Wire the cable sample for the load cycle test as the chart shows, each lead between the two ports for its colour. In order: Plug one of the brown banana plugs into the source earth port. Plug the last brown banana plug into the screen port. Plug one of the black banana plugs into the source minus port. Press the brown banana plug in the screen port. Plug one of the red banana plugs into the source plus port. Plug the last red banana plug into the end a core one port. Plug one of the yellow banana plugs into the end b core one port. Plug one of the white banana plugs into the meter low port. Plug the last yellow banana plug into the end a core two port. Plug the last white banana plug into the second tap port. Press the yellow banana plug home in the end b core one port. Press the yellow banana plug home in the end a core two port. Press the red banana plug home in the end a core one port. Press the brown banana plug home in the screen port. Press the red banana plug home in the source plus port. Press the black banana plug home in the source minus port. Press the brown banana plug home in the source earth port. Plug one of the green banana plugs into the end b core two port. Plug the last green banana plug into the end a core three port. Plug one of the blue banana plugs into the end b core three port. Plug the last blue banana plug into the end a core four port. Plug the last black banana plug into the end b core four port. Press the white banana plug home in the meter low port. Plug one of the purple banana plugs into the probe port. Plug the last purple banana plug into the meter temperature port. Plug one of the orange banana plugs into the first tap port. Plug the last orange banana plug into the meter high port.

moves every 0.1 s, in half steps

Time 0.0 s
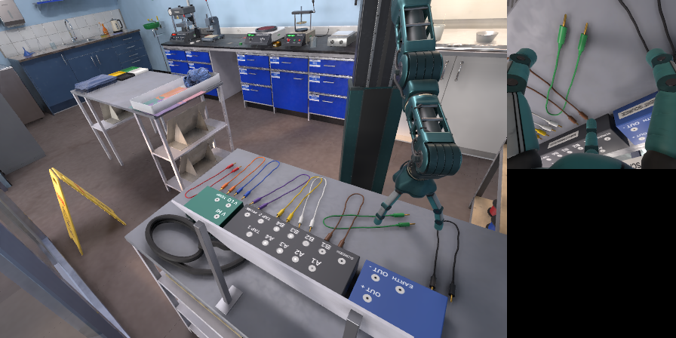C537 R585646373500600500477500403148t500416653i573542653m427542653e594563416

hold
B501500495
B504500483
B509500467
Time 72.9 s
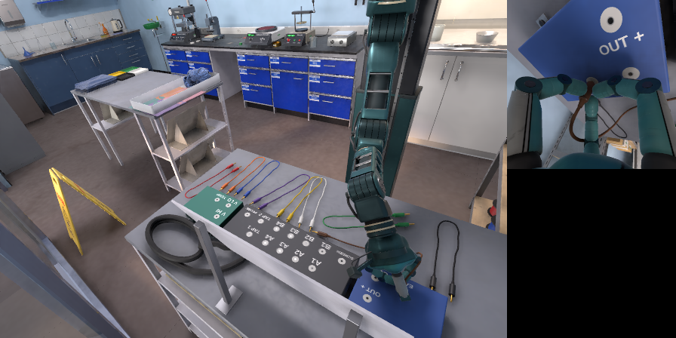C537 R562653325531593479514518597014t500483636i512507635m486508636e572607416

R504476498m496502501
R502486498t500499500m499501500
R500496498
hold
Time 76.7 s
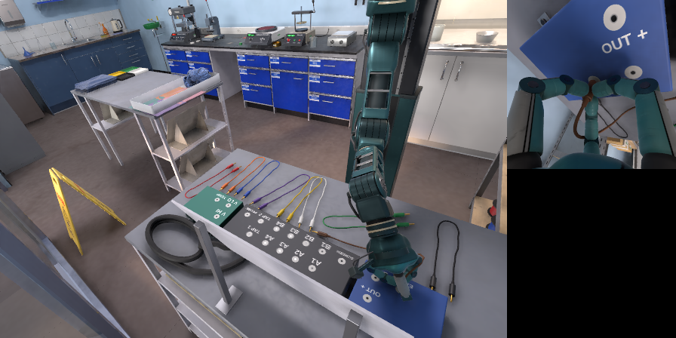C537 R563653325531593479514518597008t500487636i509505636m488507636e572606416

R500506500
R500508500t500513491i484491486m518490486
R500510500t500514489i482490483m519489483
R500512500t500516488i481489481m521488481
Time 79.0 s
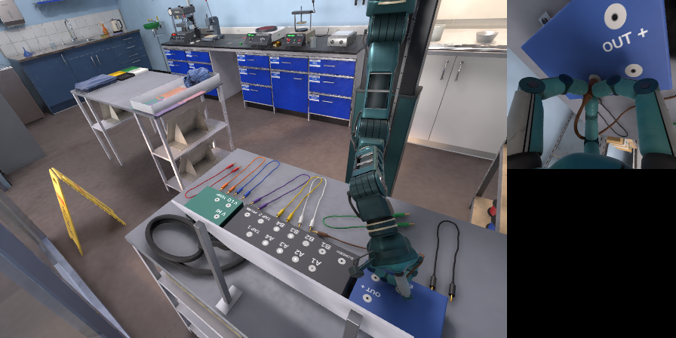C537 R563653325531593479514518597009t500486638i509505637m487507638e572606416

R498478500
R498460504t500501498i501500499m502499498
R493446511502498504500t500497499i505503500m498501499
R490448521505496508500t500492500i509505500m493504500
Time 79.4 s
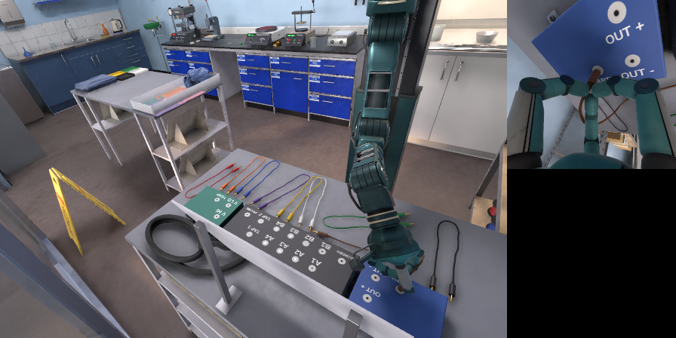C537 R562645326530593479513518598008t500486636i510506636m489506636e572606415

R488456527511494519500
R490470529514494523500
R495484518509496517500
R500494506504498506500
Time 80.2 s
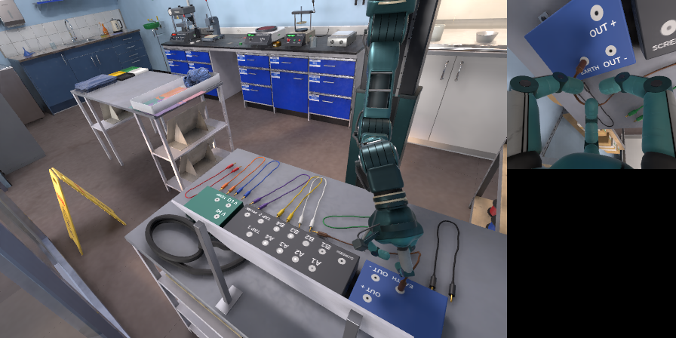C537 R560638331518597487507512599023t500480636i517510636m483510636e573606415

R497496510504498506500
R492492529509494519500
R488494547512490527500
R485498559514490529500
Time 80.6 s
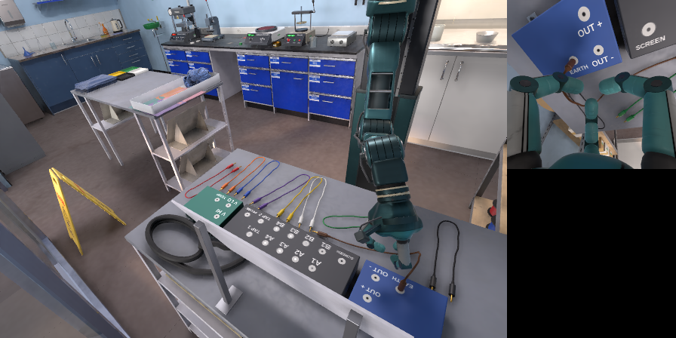C537 R558637337507599492502508600023t500480636i517510636m483510636e575608416

R483504565516492529500
R479508569516492529500
R471512568516492527500
R467516566514492527500
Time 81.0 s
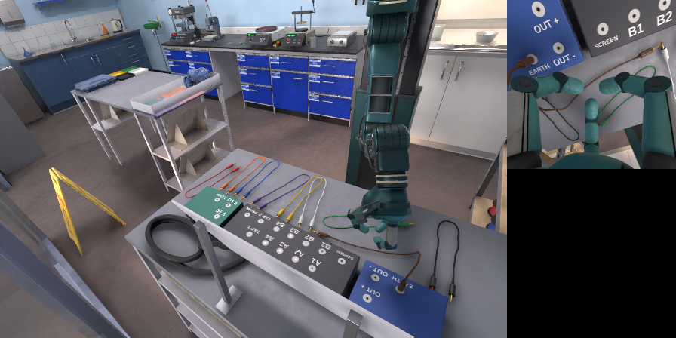C537 R553638352486599503495497600023t500480636i517510636m483510636e578614422

R463518561514492525500
R459520557514492523500
R454522555512492523500
R452526552512494525500
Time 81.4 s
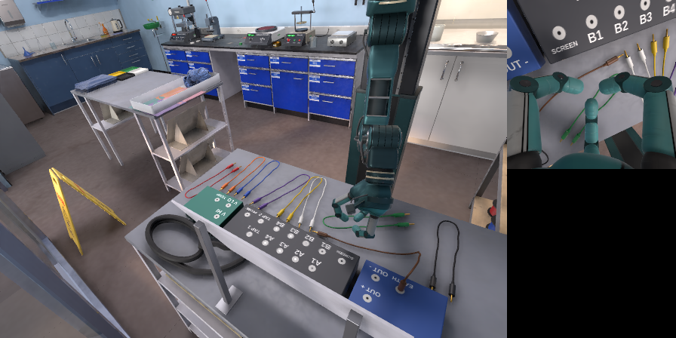C537 R545642363470595510491487599023t500480636i517510636m483510636e580620429

R450530548514494525500
R452536544514492525500
R457544537512492525500
R464554529512492525500
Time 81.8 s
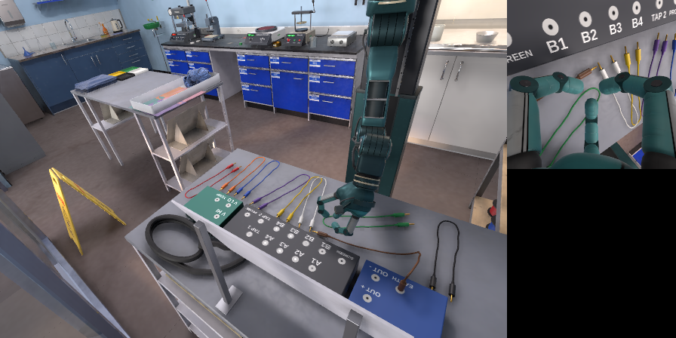C537 R533650375451585517489475596023t500480636i517510636m483510636e581625437

R472554520508494521500
R485546511
R496530504
hold
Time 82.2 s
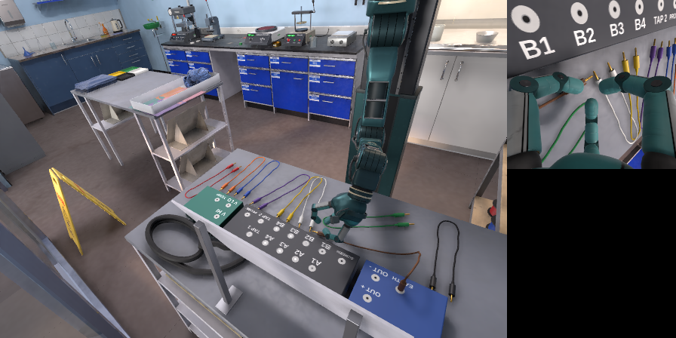C537 R529659378443580519489470595023t500480636i517510636m483510636e583627442

hold
hold
R502514500
R502526500500502500500
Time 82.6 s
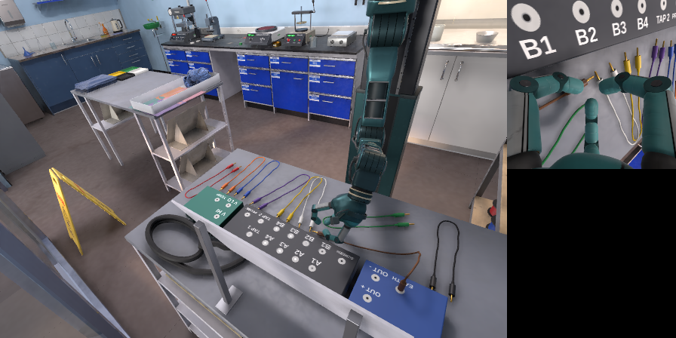C537 R529661378443580519489470595023t500480636i517510636m483510636e583627443

R504532500
R504528498
R502524498500500500500
R500518500
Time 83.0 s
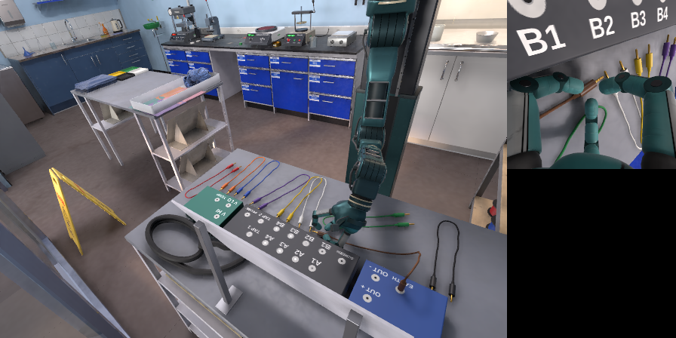C537 R530667377443580520490470595023t500480636i517510636m483510636e584628443

R500514500
R500514500
hold
hold
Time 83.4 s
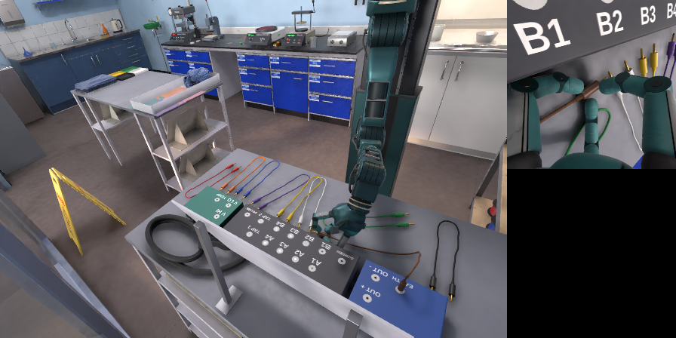C537 R530669378443580520490470595023t500480636i517510636m483510636e584628444

Rm499501501
hold
Rt500503500i498499500m501499501
R500506500t500505500i496498500m503498501
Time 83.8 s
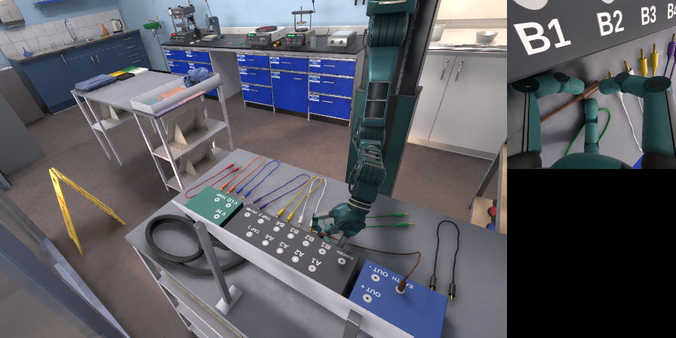C537 R530669378443580520490470595021t500481636i516509636m483510636e584628444

R500508500t500505500
R498508498t500504500i496498500m504498500
Rt500504500i496498500m504498500
Rt500504500i496498500m504498500
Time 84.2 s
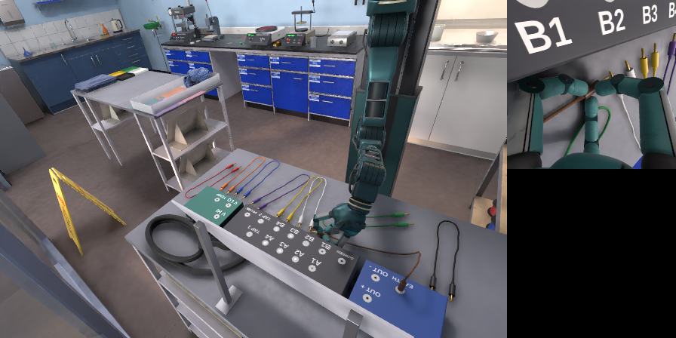C537 R530669378443580520490470595013t500486637i512507636m486508636e584628444

Rt500499500i496498500m499500500
Ri496498500
Ri496498500
Ri496498500
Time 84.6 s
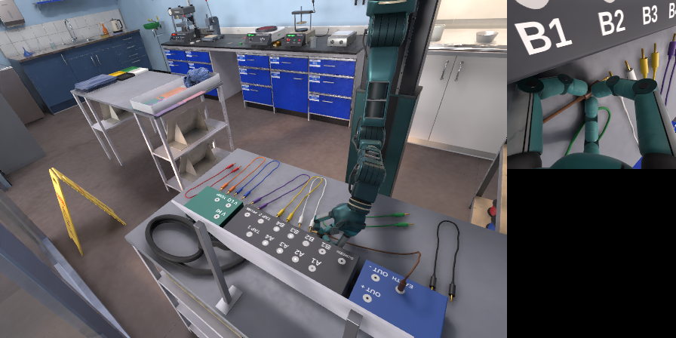C537 R530669377443580520490470595010t500485637i507504636m485508636e584628443

Ri496498500
R498506500t500502499i499499499m501499500
R500500500t500504498i496498497m504498498
R500492500
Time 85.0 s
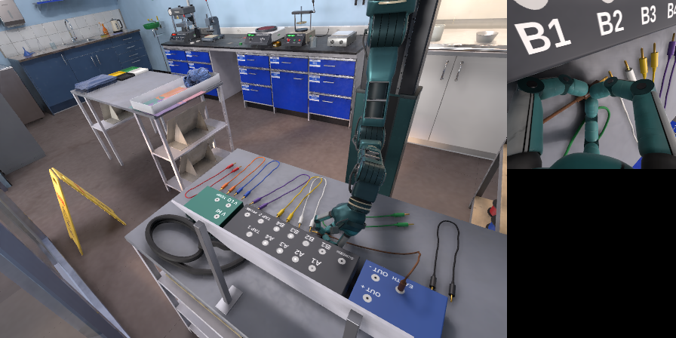C537 R530669377443580520490470595007t500486636i505503635m486508636e584628444

R498484500m504498498
R500480500t500504498i498499499
R500474500
R500468500
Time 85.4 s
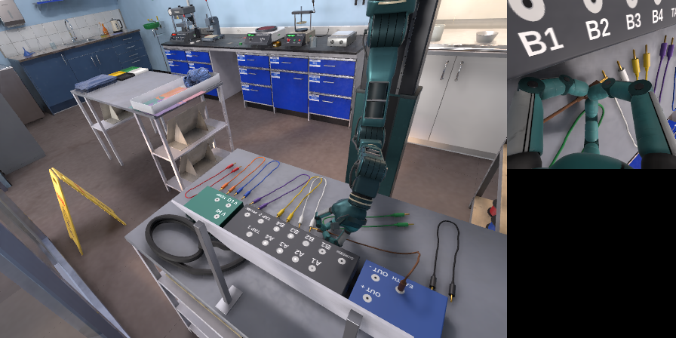C537 R530665377443580519490470595006t500486636i503502634m485508636e584628443

R500466500
R500468498
R500480498
hold
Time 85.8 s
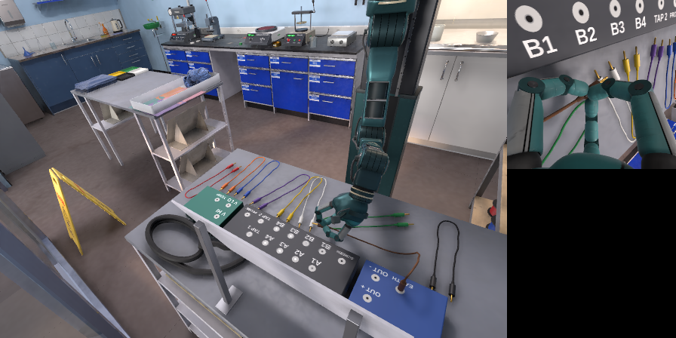C537 R530659377443580519490470595006t500487636i503502634m485508637e583627442

hold
hold
R500486500
R502472498
R507460490496502494500
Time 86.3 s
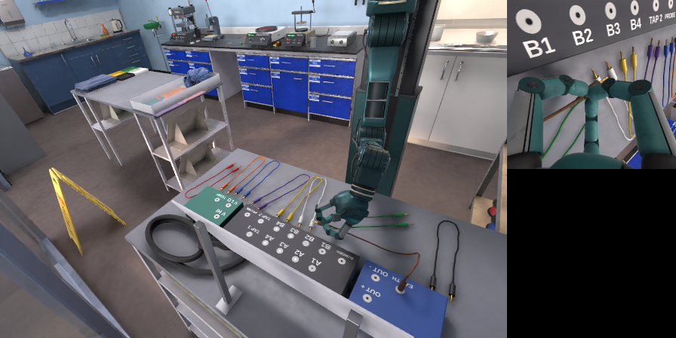C537 R530657377443580519490470595006t500487636i503502634m485508637e583627441

R509458485493502487500
R505462484489502481500
R503470484486502475500
R503474486484502473500
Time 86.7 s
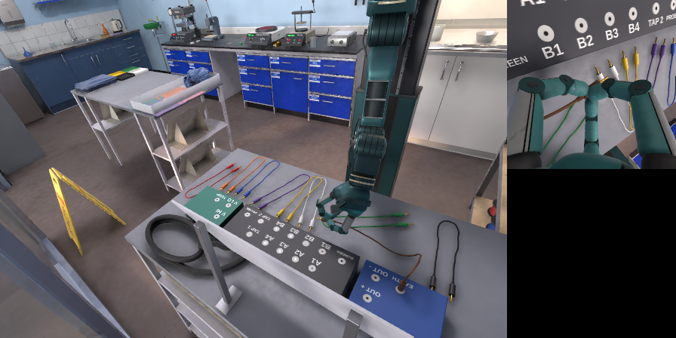C537 R532648374454588513488479597005t500487636i503502634m485508637e579624437

R503478484484502473500
R503480482486502473500
R504482480486502475500
R504486480484502475500
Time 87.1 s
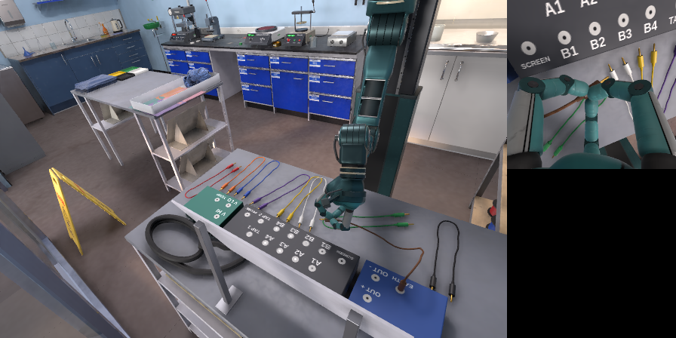C537 R533644370473596503487493599005t500487636i503502634m485508637e574621434

R502486480484502473500
R502488480484502473500
R502490478484502473500m506497497
R502492478484502473500
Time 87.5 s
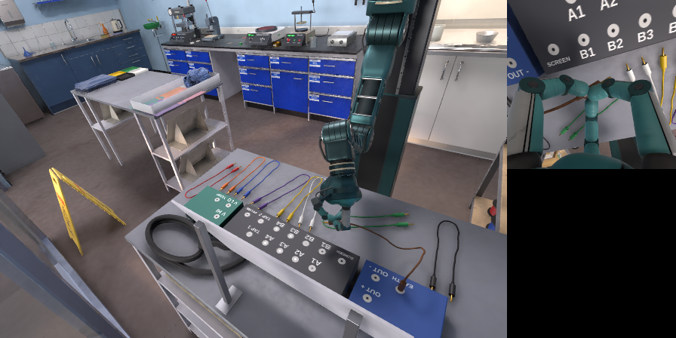C537 R534641365492599492488507599005t500487636i503502634m486508637e568619434

R502492478484502475500
R502492476484504475500
R500494476484504473500
R500496476484502473500
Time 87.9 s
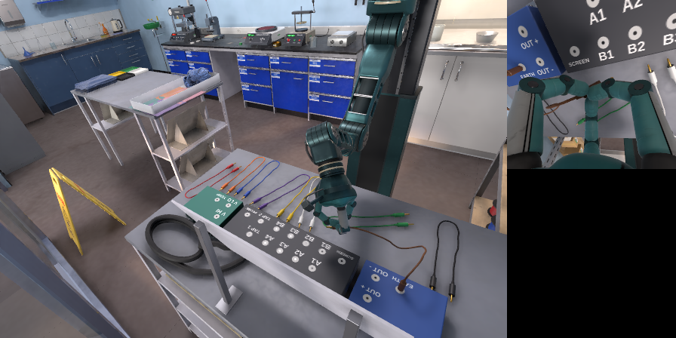C537 R535640359511597480493521598005t500487636i503501634m486508637e564617434

R498498478482502473500
R498498478482502473500
R498500480484502473500
R498502480484502473500
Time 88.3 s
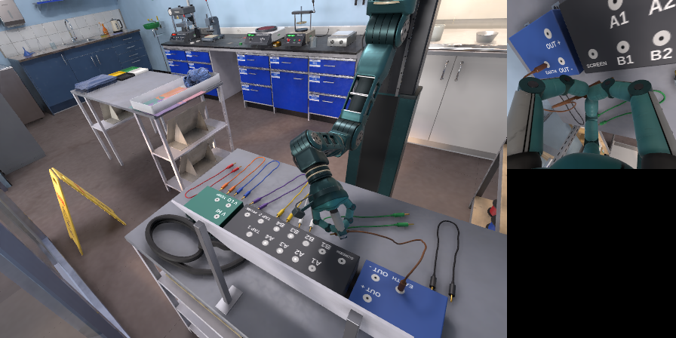C537 R535639354530590468500533594005t500487636i503501634m486508637e560616435

R495506482484502475500
R495506482484502475500
R495508484484502475500
R495512486484502475500
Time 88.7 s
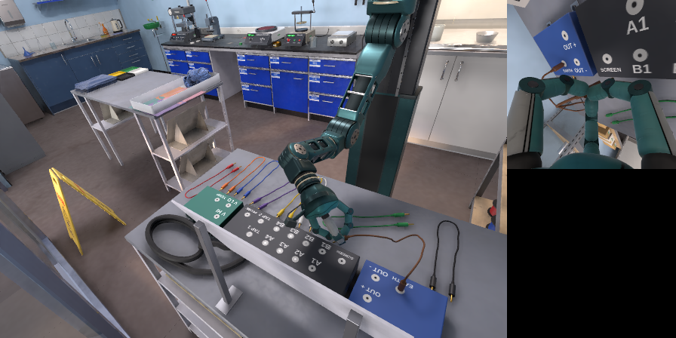C537 R535640350546578458509543590005t500487636i502501634m486508637e556614435

R495514488484502475500
R495516490484504475500
R497520490486504477500
R499524490493502485500
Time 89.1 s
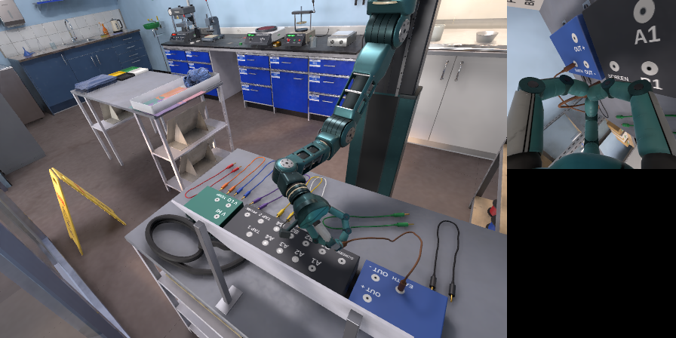C537 R534643347558563449519551584005t500487636i502501634m486508637e553612436

R501526492
R502518496
hold
hold
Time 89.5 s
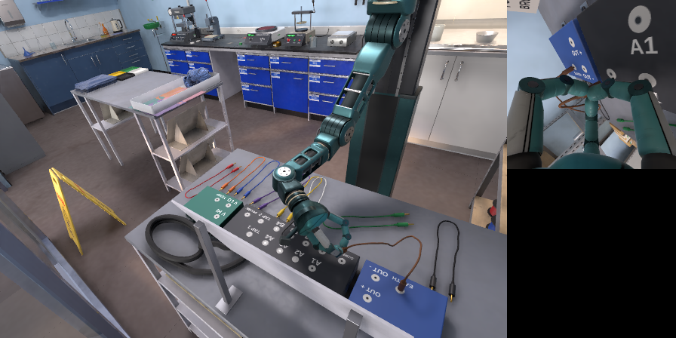C537 R534647346560561448521551584005t500487636i502501634m486508637e552610434

R500500500
hold
R500500500498500500500
R500500498500500500500
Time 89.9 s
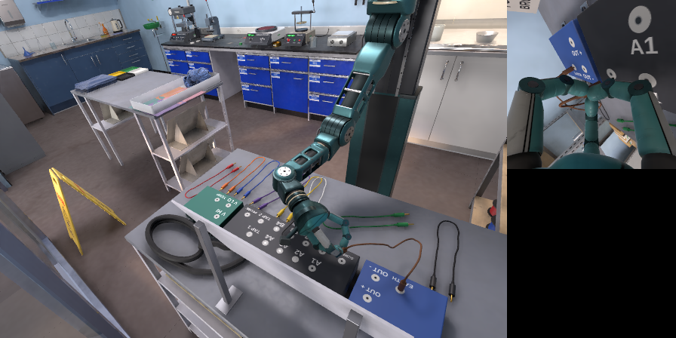C537 R534647346560561448520551583005t500487636i502501634m486508637e552610434

R506502496506502500500
R511504493510504503500
R515506491510504505500
R515506489510506503500
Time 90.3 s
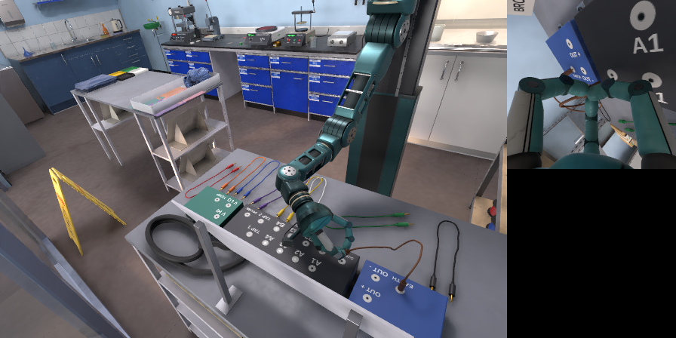C537 R536648345557565450521547586005t500487636i502501634m486508637e554612434

R515506489512506503500
R513506491510506503500
R507504492506504502500
R502502498
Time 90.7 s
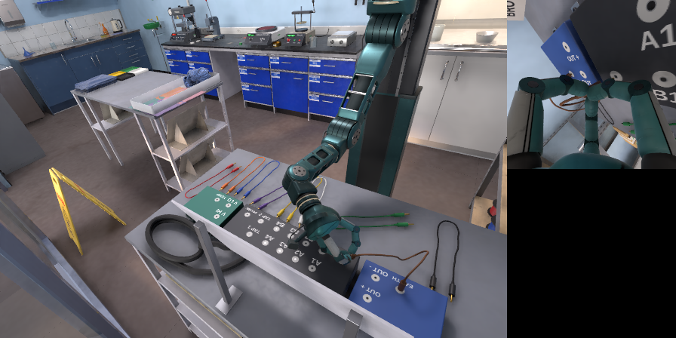C537 R538650343554569452524542588005t500487636i502501634m486508637e557613433

hold
hold
R500500500
hold
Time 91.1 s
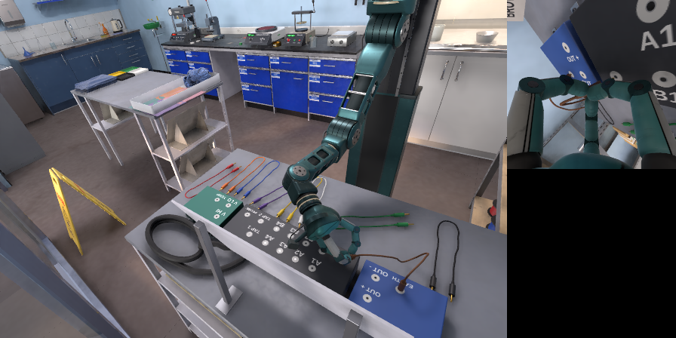C537 R538650343554569452524541588005t500487636i502501634m486508637e557613433

hold
hold
hold
hold
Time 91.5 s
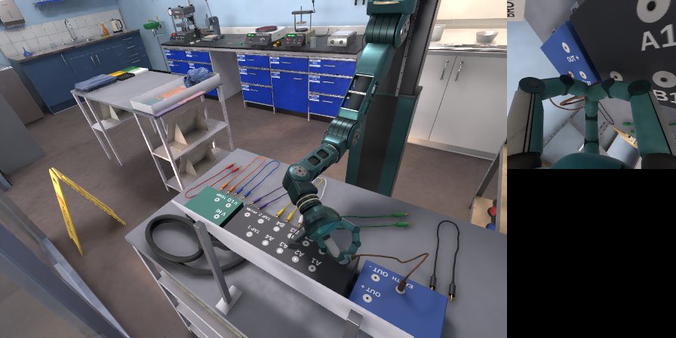C537 R538650342554569452524541588005t500487636i502501634m486508637e557613433

hold
R500502500
R498504502
R498504502
R498504500
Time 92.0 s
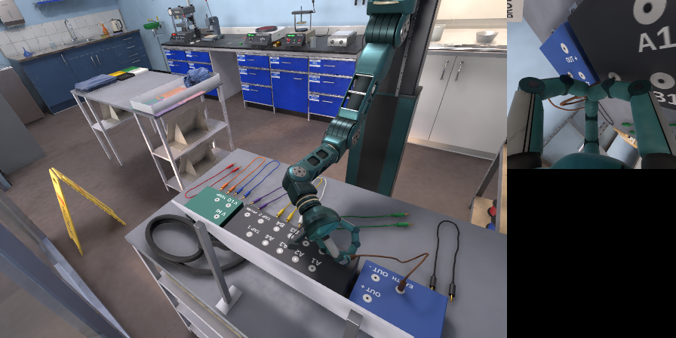C537 R538650343554569452524541588005t500487636i502501634m486508637e557613433

R498502500
R498500502
R498500504
R498500504502500502500
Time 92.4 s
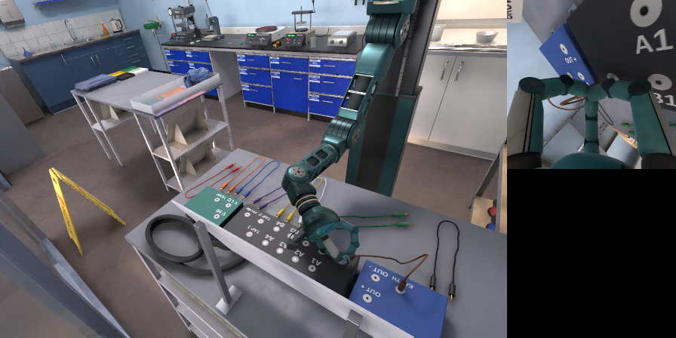C537 R538651343554569452524542588005t500487636i502501634m486508637e556613433

R496500504
R496498504502500502500
R496498504502500502500
R496500506504500502500
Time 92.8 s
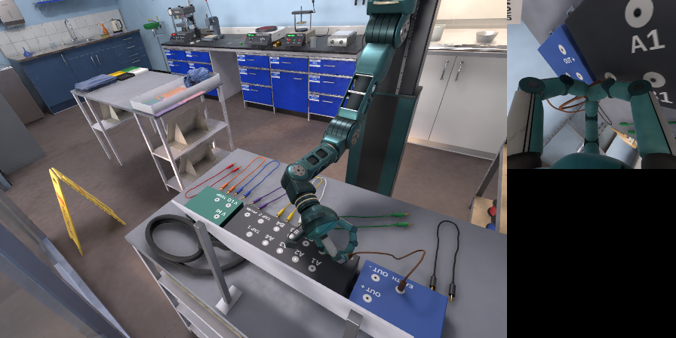C537 R537650344553571453523541588005t500487636i503501634m486508637e556613434

hold
hold
hold
hold
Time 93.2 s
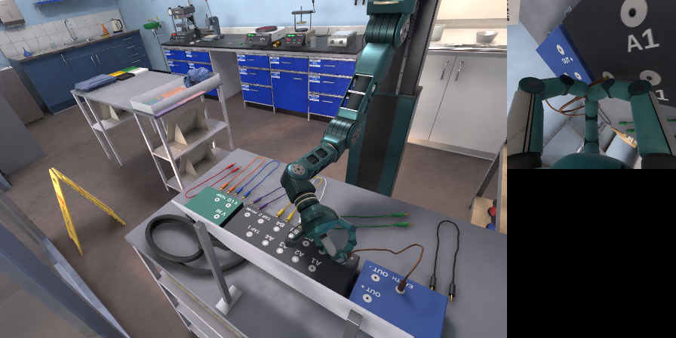C537 R536650344552572454523540589004t500487636i503501634m487508637e556613434

hold
hold
hold
hold
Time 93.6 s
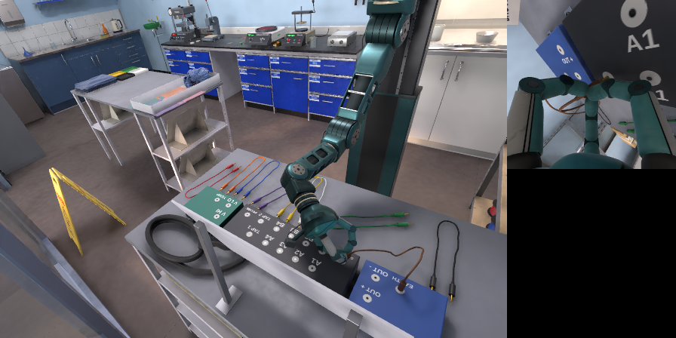C537 R536650344552572454523540589004t500487636i503501634m487508636e556613434

hold
hold
hold
hold
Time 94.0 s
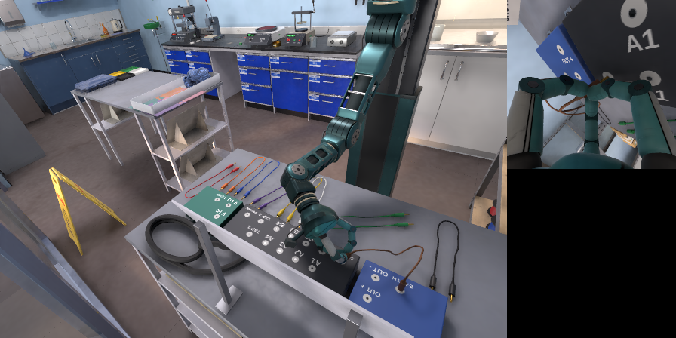C537 R536650344552572454523540589004t500487636i503501634m487507636e556613434

Rt500503499m503497497
Rt500504499i499499500m504497497
Rt500503498
Rt500503498i498499499m502499499
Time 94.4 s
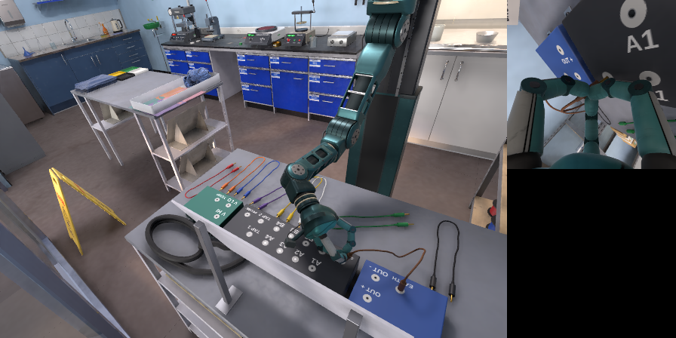C537 R536650344552572454523540589001t500488636i503502635m490506634e556613434

Rt500502500i501500502m500500502
Rt500504501m502499502
Rt500505500m503498501
Rt500506499m504498500
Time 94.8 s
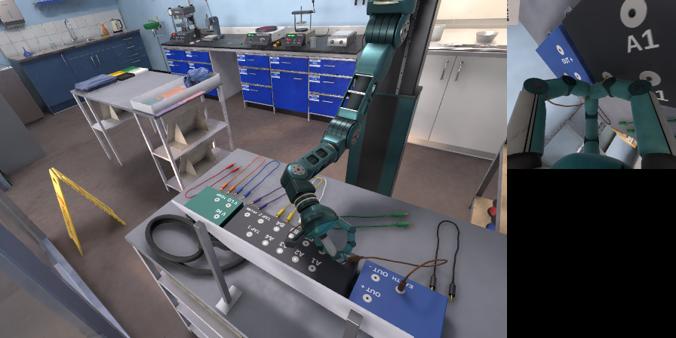C537 R536650344552572454523540589001t500490638i504503637m490506637e556613434

Rm505497500
Rt500505498m505497499
Rt500503497i497498498m502499498
Rt500506496i494497496m505497496
Rt500506495i494496495m505497495
hold
Rt500506496
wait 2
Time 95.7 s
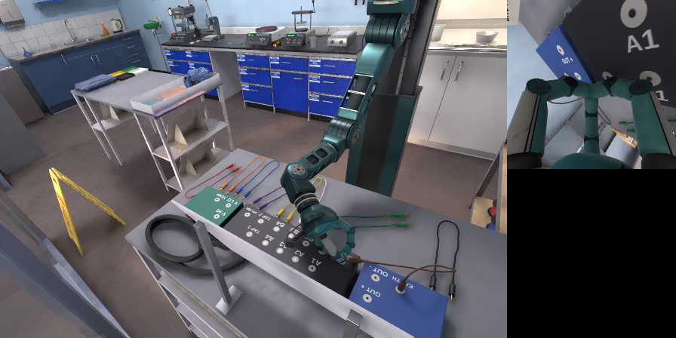C537 R536650344552572454523540589000t500492638i505503637m492504637e556613434

R500496500501496508500t500504496i496498496m504498496
R500490500505494514500t500498498i503501498m498501498
R502488498508492521500t500490500i510506499m492504499
R502488498512490527500t500488501i512507500m490506500
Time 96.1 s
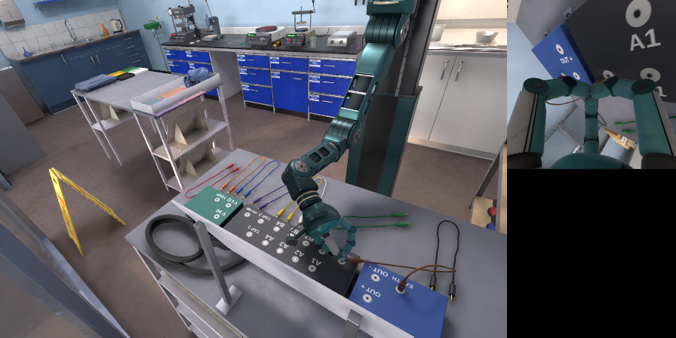C537 R536649344547578459516538591005t500488637i508505635m490506636e557613433

R504488498514490531500t500491500i510506501
R506488500514490531500
R506490500514488531500
R506490500512488531500
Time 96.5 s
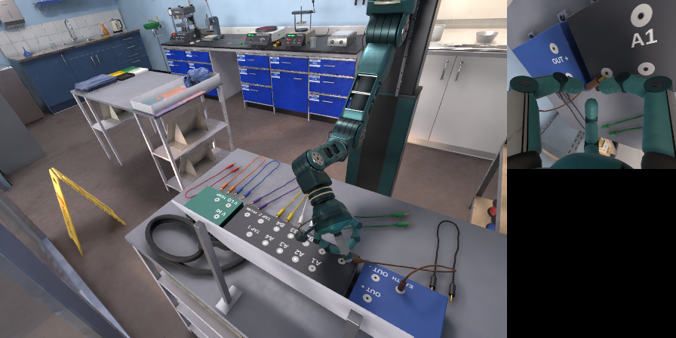C537 R537647345532589469503532595024t500480637i517510636m482510636e560612429

R506492498512488531500
R508492501514490531500
R508492499514490531500
R510494499514490531500
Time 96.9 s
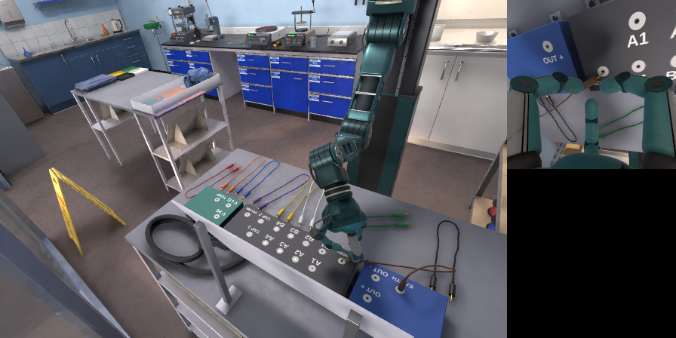C537 R538646345510598481487520597025t500479637i518510636m482510636e564612426

R510496499514488531500
R510496499514488531500
R510498499512488531500
R512500501512490531500
